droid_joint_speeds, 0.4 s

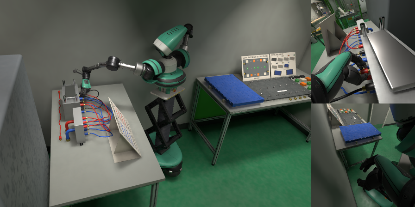R joints -13 139 30 137 -50 101 50, 250 -293 1140, 26 -42 -87, -94 -30 -14, 29, tips 15 25 124, 24 69 125, 6 68 125, -10 40 66, -21 39 59. L joints -65 136 23 59 -79 90 -13, 452 596 984, 10 36 -93, 93 -37 -5, 13, tips 13 -32 124, 24 -59 125, 6 -61 125, -10 -43 56, -22 -42 51. Torso joints 321. Base. Camera -1098 1496 2093, 52 -65 -56, -74 -66 8

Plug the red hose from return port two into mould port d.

[0.00, -0.01, -0.01, 0.00, -0.01, 0.00, 0.00, 0.70, 0.000, 0.000, 0.000, 0.000, 0.000, 0.000, 0.000, 0.000, 0.000, 0.000, 0.000, 0.000, 0.000, 0.000, 0.000, 0.04, -0.01, -0.02, 0.07, -0.04, -0.03, 0.02, 1.00, 0.003, -0.008, -0.005, 0.000, 0.005, -0.002, 0.002, 0.003, -0.003, 0.000, 0.000, 0.000, 0.000, 0.000, 0.000, 0.000, 0.000, 0.000, 0.000]
